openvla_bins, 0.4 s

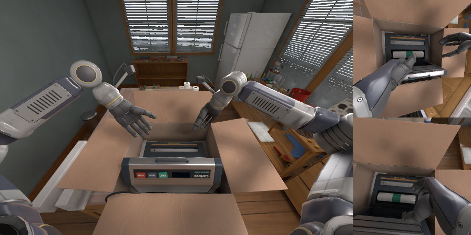R 89 37 541, -52 82 24, 24 -13 96, 70, tips 15 5 124, 21 89 125, 4 90 125, -12 90 121, -28 92 108. L -94 48 407, 70 70 -13, 6 -25 -97, 0, tips 64 -96 79, 23 -80 105, 5 -84 111, -14 -78 106, -31 -69 91. Base. Head 0 41. Camera 1674, 0 -75 -66

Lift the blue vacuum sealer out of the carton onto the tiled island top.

102 127 186 160 92 67 185 128 128 128 128 128 128 128 128 128 128 128 128 128 128 128 148 147 152 144 181 164 0 128 128 128 128 128 128 128 128 128 128 128 128 128 128 128 128 128 128 128 128
